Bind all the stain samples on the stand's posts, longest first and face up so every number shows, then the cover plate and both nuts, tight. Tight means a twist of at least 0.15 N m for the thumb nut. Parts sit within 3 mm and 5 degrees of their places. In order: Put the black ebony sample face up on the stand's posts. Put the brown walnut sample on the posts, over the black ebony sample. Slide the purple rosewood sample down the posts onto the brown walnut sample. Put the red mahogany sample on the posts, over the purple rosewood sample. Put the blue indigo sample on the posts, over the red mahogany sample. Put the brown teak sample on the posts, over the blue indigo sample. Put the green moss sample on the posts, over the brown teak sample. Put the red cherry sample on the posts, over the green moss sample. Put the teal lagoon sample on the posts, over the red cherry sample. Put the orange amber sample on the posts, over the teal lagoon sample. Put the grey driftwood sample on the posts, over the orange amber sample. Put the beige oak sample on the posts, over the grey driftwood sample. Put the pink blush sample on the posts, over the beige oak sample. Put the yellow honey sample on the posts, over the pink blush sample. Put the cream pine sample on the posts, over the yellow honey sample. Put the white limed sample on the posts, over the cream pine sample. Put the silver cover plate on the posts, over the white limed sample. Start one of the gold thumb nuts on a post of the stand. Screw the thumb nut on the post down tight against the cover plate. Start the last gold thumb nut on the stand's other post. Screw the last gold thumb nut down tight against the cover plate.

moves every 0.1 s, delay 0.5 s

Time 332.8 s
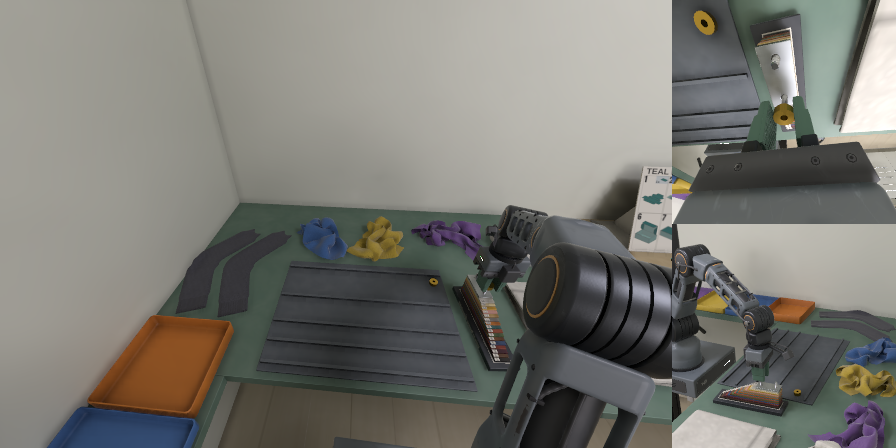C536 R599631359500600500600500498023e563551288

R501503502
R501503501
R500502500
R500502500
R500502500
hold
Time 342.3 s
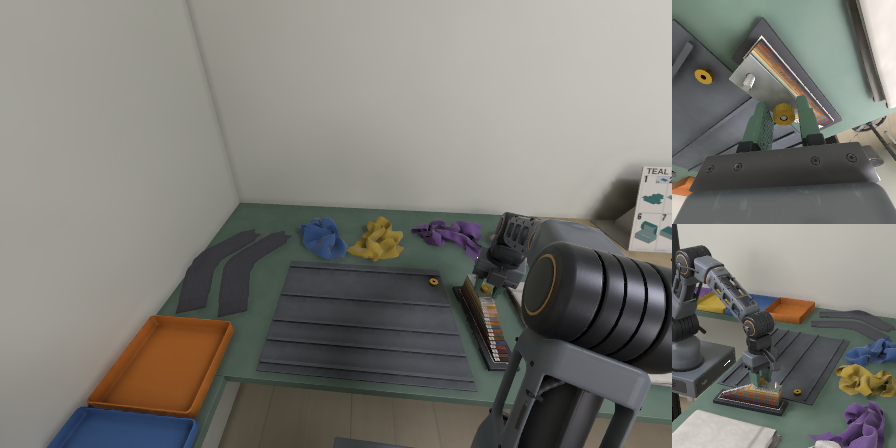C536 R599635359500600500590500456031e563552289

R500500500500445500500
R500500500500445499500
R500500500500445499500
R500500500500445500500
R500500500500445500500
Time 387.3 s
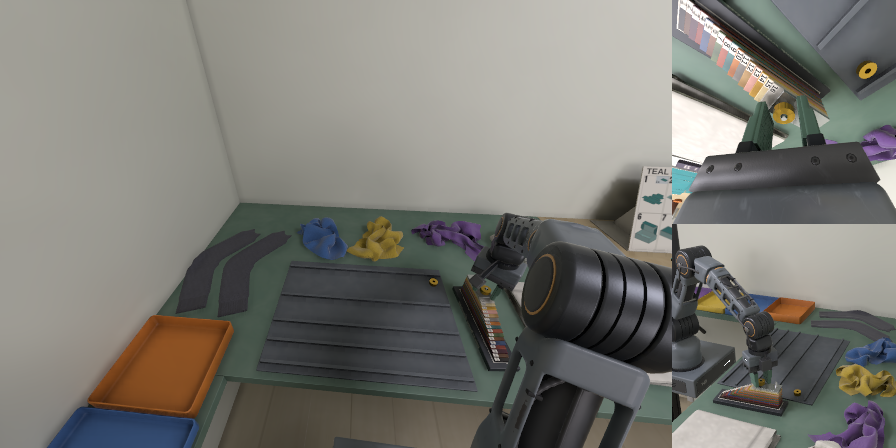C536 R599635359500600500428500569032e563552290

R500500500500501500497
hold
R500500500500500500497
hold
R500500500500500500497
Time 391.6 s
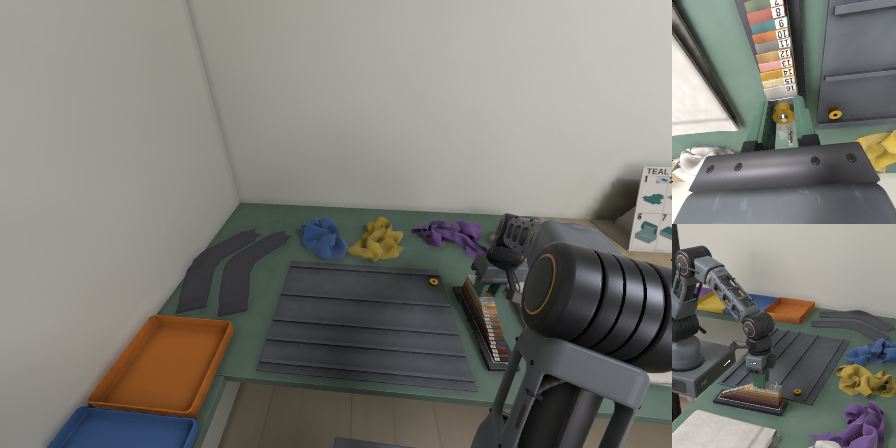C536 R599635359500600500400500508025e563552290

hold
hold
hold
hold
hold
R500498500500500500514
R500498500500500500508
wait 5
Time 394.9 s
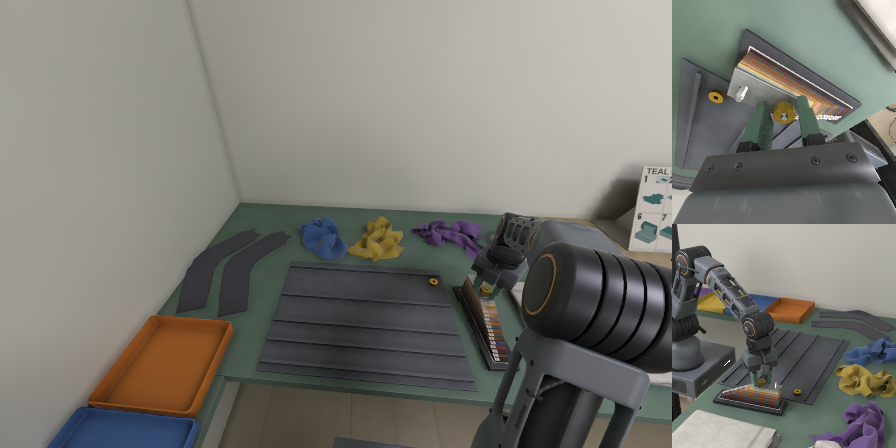C536 R599635359500600500572500430032e563552290

R501501500500445499500
R500501500500444500500
R499500500500444500500
R500500500500445500500
R500499500500445500500
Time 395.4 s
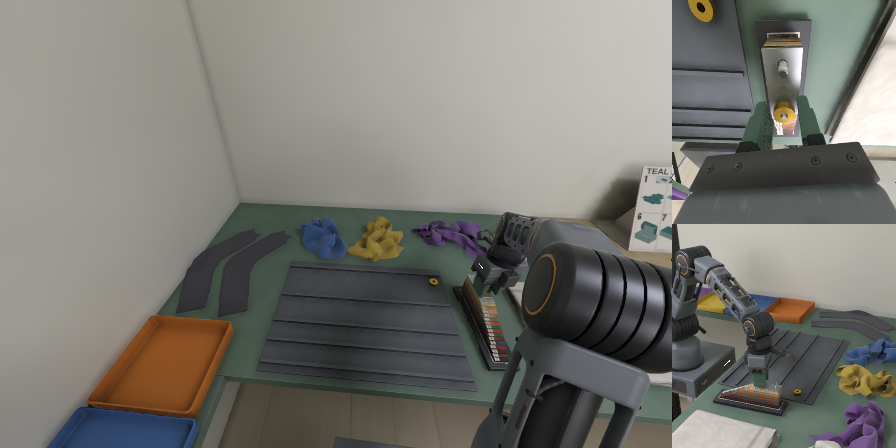C536 R599635359500600500597500524032e563552290

R500499500500445500500
R500499500500445500500
R500499500500445500500
R500500500500451500500
R500499500500461500500
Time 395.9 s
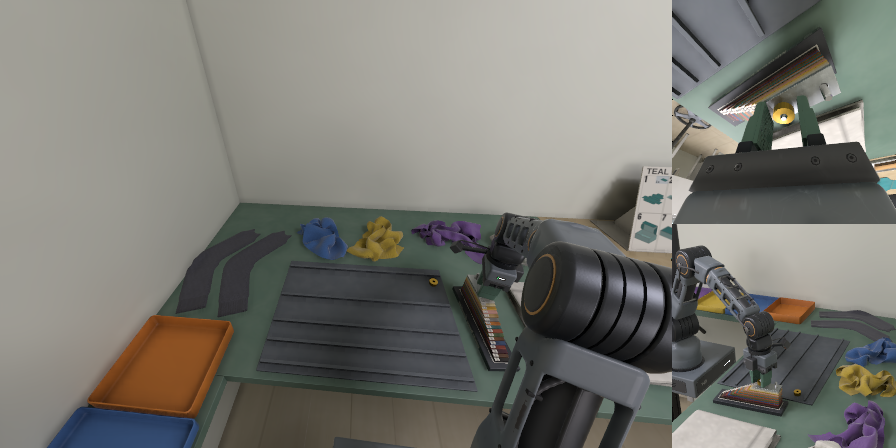C536 R599635359500600500530500595032e563552290

R500499500500475500500
R500500500500489500500
hold
hold
R500500500500500500497
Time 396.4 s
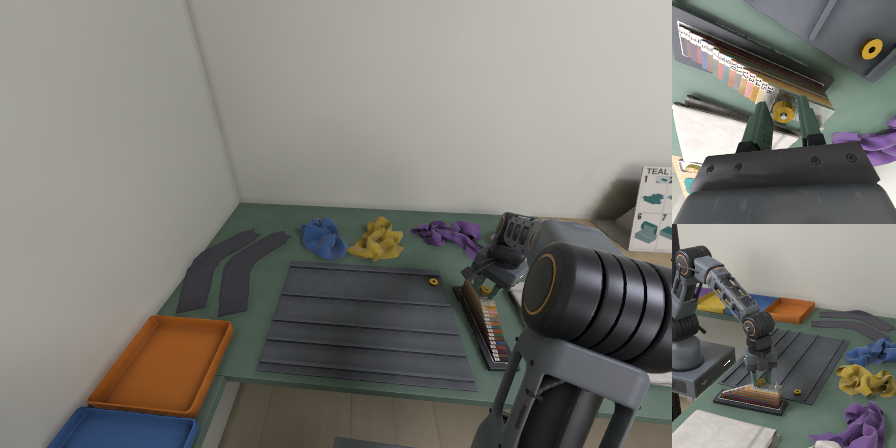C536 R599635359500600500440500580032e563552290

hold
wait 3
R500500500500500500497
hold
R500500500500500500497
hold
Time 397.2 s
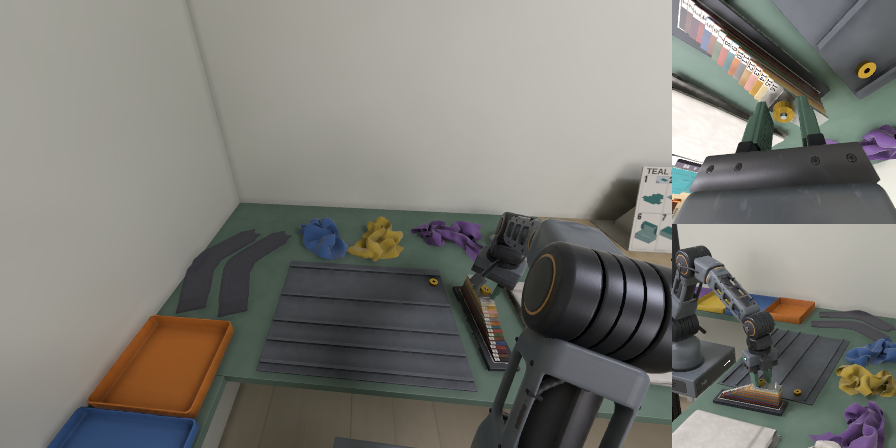C536 R599635359500600500428500569032e563552290

R500500500500500500497
hold
hold
hold
hold
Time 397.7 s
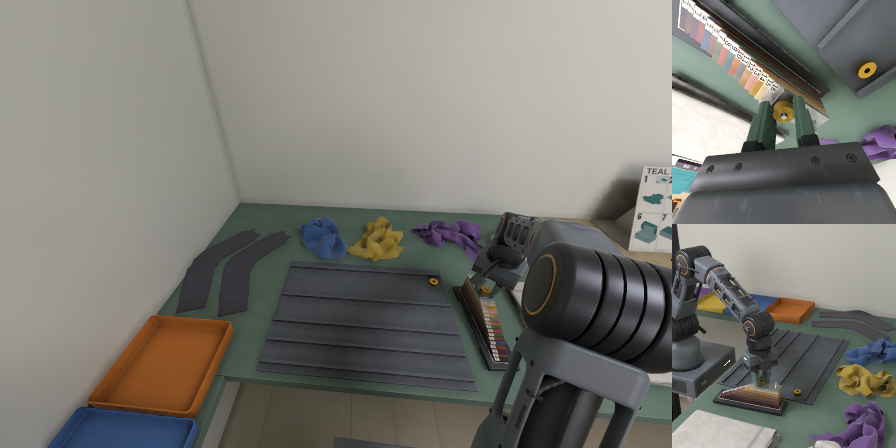C536 R599635359500600500428500569024e563552290

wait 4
R500501500500512500500
R500501500500525500500
R499501500500539500500
R499501501500549500500
R500500501500555500500
R500500501500556500500
R500500501500556500500
R499500501500555500500
R499500501500555500500
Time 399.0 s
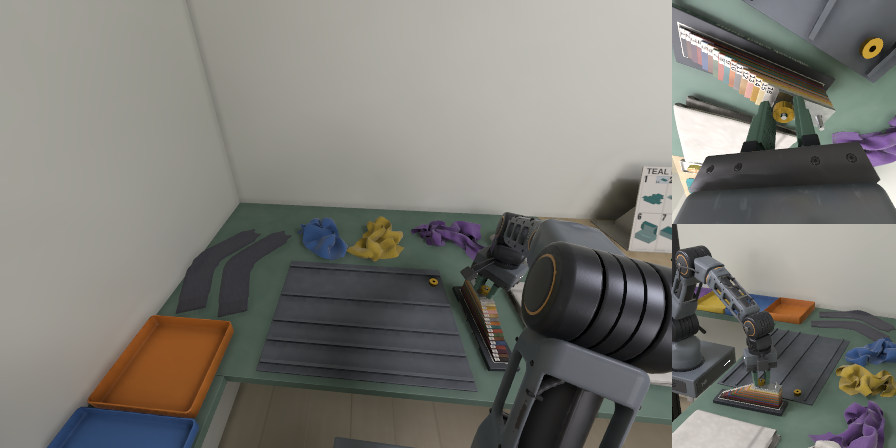C536 R599635359500600500454500589025e563552290

R500500500501556500500
R501500500500556500500
R500500499500556500500
R500500500500556500500
R500500499500556500500
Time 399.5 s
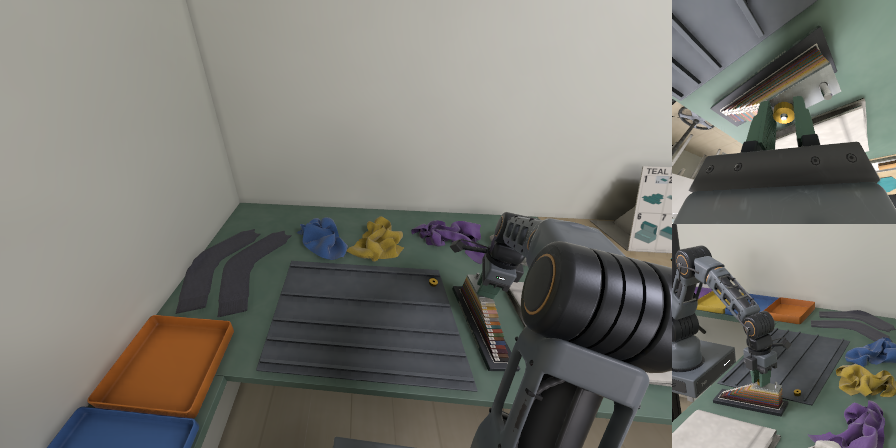C536 R599635359500600500551500586024e563552290

R500500500500556500500
R500500499500555500500
R500500500500555500500
R500500500500556500500
R500500500500556500500
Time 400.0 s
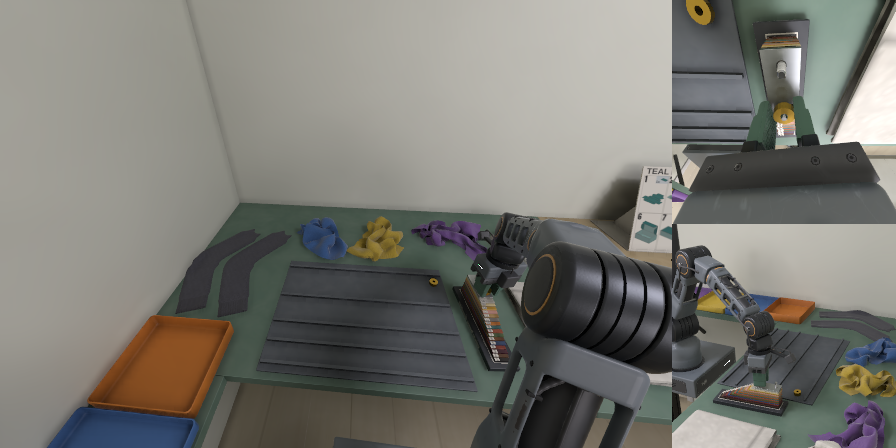C536 R599635359500600500600500502025e563552290

R500500500500556500500
R500500500500556500500
R500500500500556500500
R500500500500556500500
R500500500500555500500
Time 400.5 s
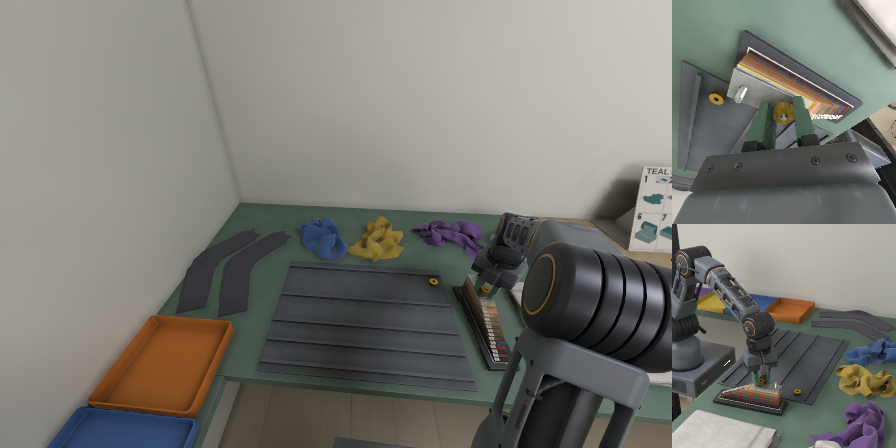C536 R599635359500600500554500416024e563552290

R500500500500555500500
R500500500500556500500
R500500500500556500500
R500500500500554500500
R500500500500545500500
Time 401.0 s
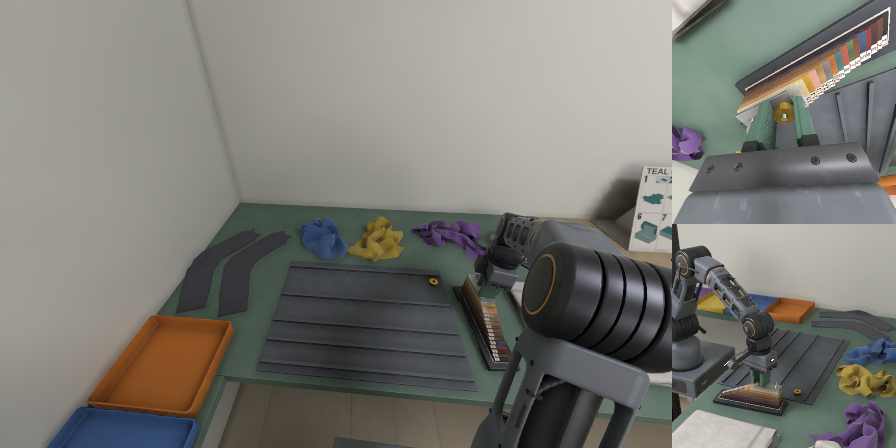C536 R599635359500600500457500410024e563552290

R500501500500533500500
R500501500500518500500
hold
hold
R500500500500501500504
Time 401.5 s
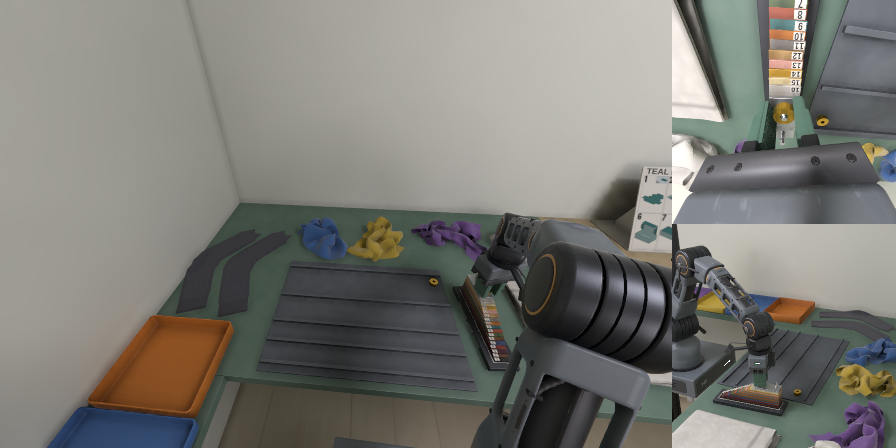C536 R599635359500600500401500488024e563552290

R500499501500502500500
R500499501500503500500
R500499501500504500500
hold
hold
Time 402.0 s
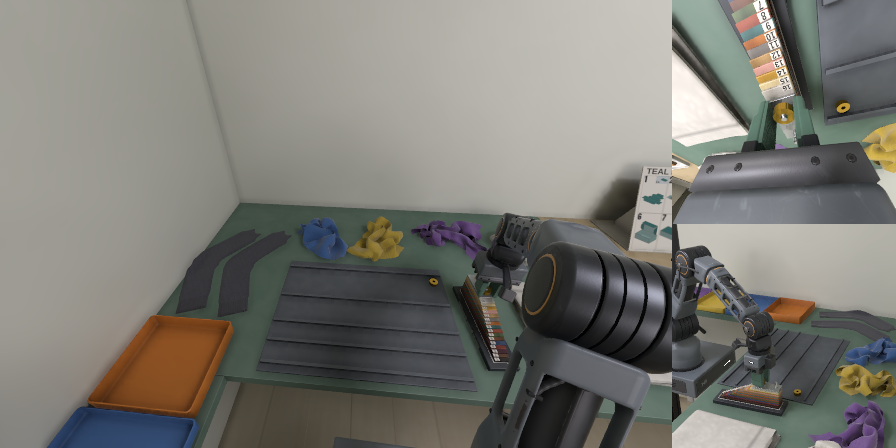C536 R599635359500600500402500519024e563552290

hold
hold
hold
hold
hold
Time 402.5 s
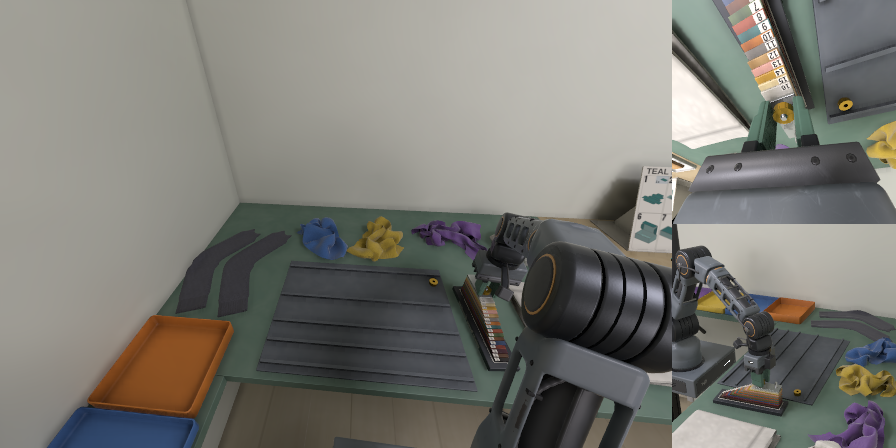C536 R599635359500600500403500524023e563552290

hold
hold
R500499500500500500515
R500499500500500500508
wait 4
R500501500500495500500
R500501500500485500500
R500501500500472500500
R500500500500459500500
R500500500500450500500
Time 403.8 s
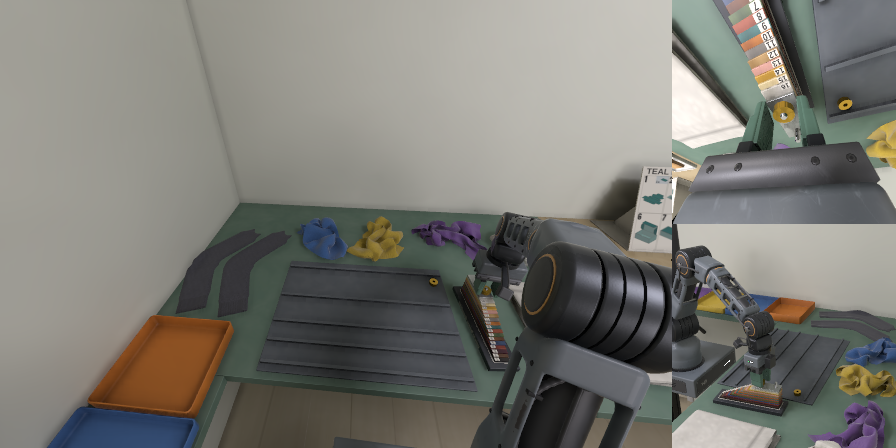C536 R599635359500600500403500524031e563552290

R501500500500447500500
R501500500500447500500
R500500500500447500500
R499500500500447500500
R499501500500447500500
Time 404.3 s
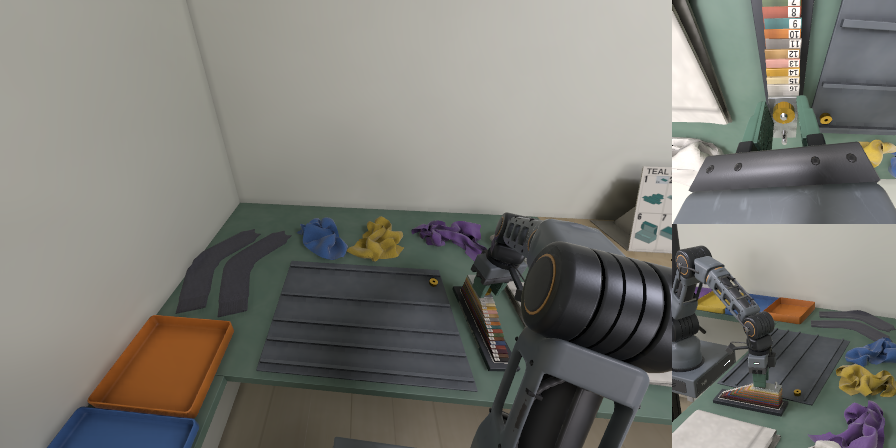C536 R599635359500600500403500476031e563552290

R500501500500447500500
R500500500500447500500
R500500500500447500500
R500500499500447500500
R500500499500447500500
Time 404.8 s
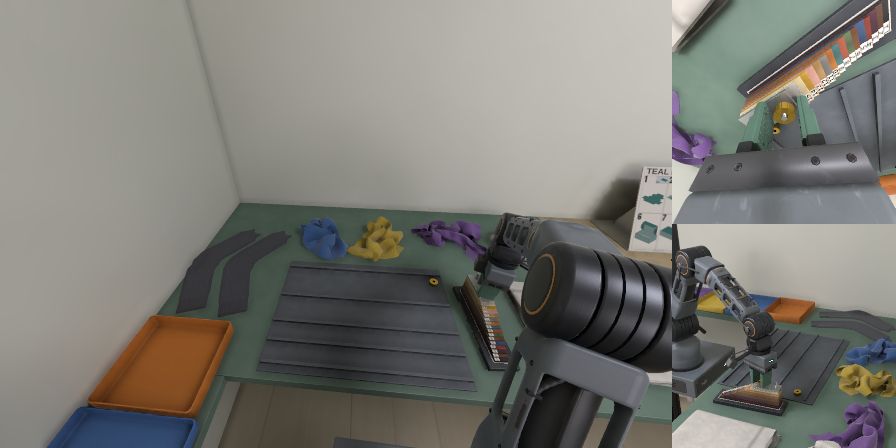C536 R599635359500600500466500406031e563552290

R500500500500447500500
R500500501500447500500
R500500501500447500500
R500500500500452500500
R500500500500462500500
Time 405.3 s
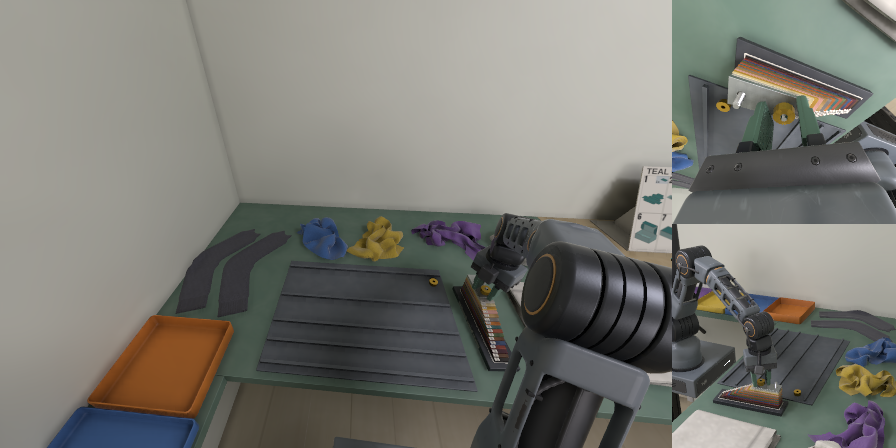C536 R599635359500600500559500419031e563552290

R500500500500475500500
R500500500500488500500
hold
hold
R500500500500500500494
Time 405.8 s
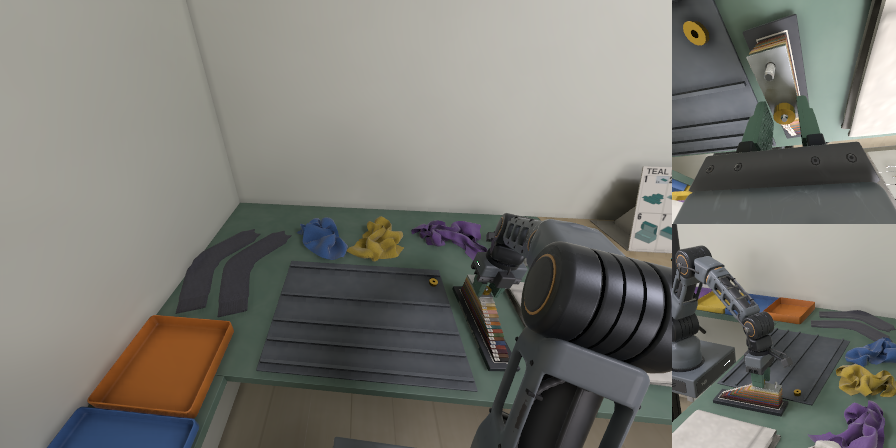C536 R599635359500600500600500498031e563552290

hold
hold
hold
R500500500500500500494
hold
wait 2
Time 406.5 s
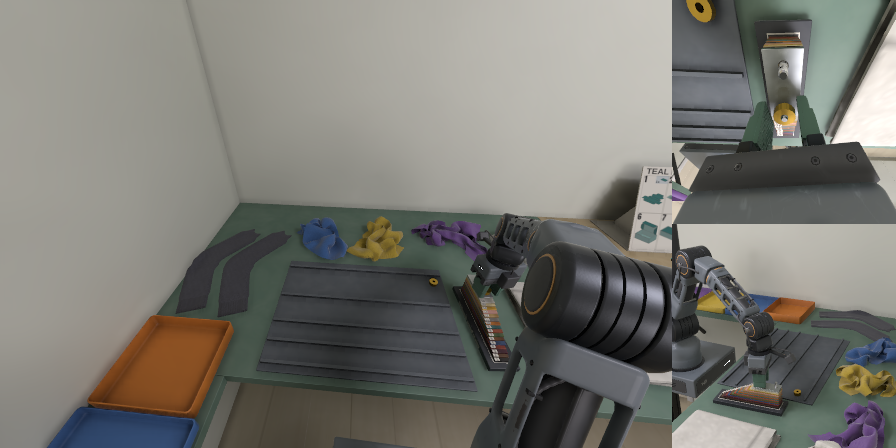C536 R599635359500600500599500514031e563552290

R500499500500508500494
R499499500500515500500
R499499500500512500500
hold
hold
hold
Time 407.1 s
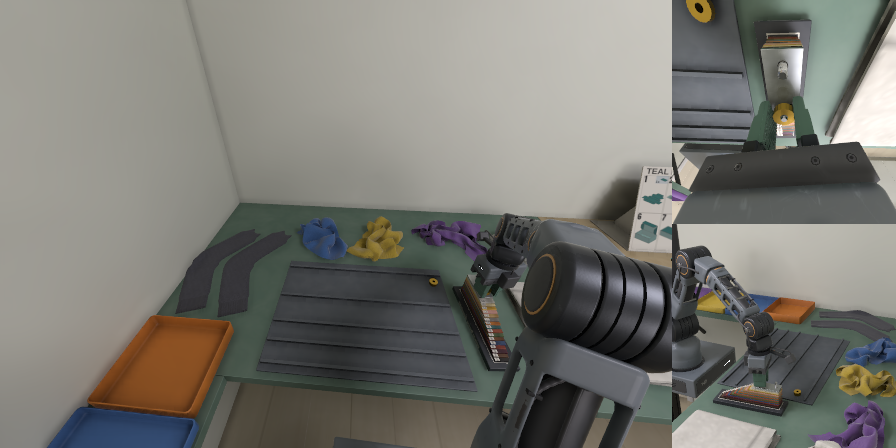C536 R599636359500600500599500514023e563552290

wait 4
R500499500500509500492
R500499500500515500500
R500499500500512500500
hold
hold
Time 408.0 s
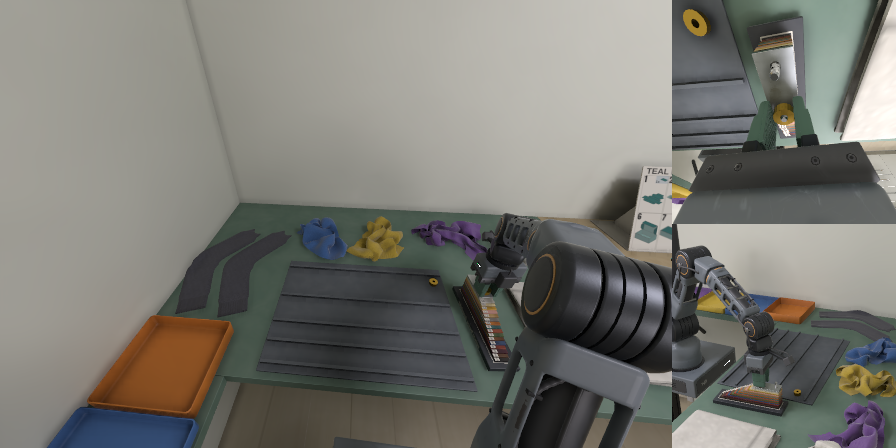C536 R599635359500600500600500501023e563552290

hold
hold
hold
hold
R499498500
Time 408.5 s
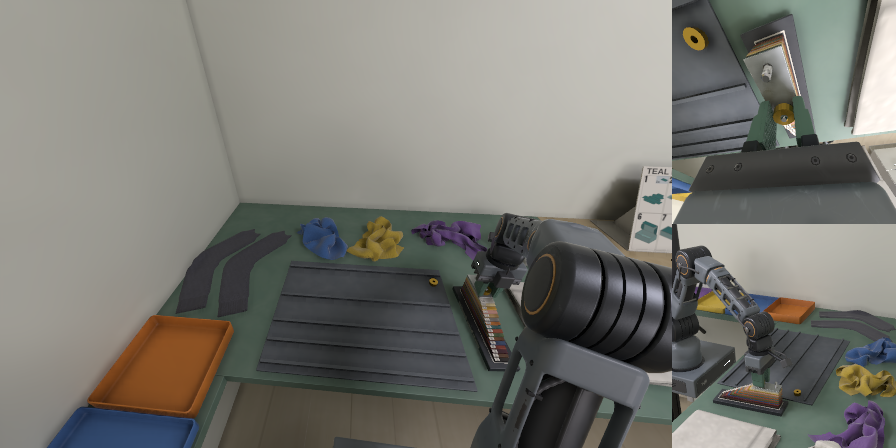C536 R599635359500600500599500486024e563552290

hold
hold
R499498500500501500514
R499498500500501500509
hold
R500498500500500500500
hold
R500501499
hold
R500500500
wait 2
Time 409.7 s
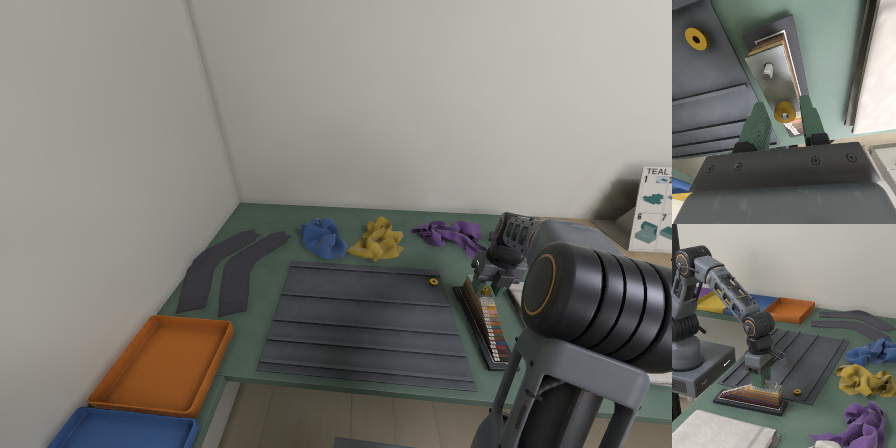C536 R599635359500600500599500486034e563552290

hold
hold
hold
R500501500
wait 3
R500495500
R500491500
R496486501
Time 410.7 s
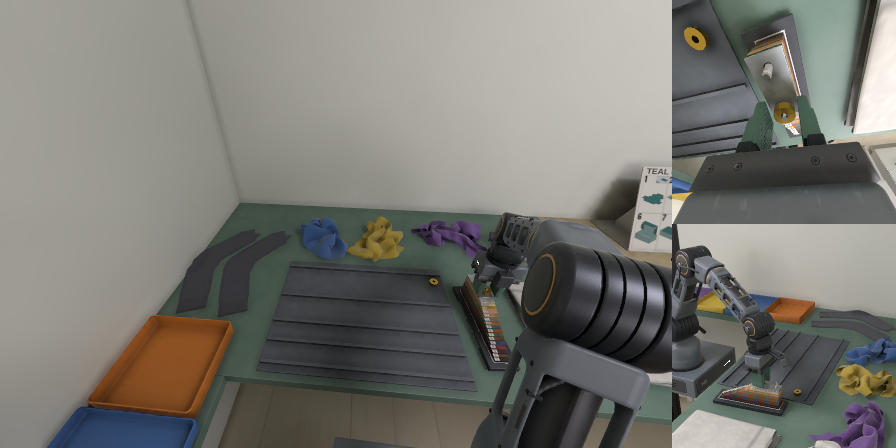C536 R599635359500600500599500486033e563552290

R489485503
R479489508500498500500
R471496513500496500504
R466501515500496500500
R465504514500496500500
R469515513500495500500
